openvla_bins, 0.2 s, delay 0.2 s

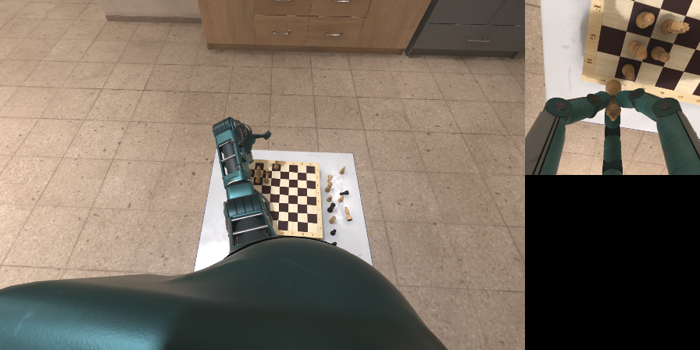R -72 -60 909, 0 51 86, -36 80 -48, 7, tips 0 -11 152, 11 6 152, -10 6 152. Camera 1264, 0 -52 -86

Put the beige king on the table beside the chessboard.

112 138 142 128 127 127 0 128 128 128 128 128 128 128 128 128
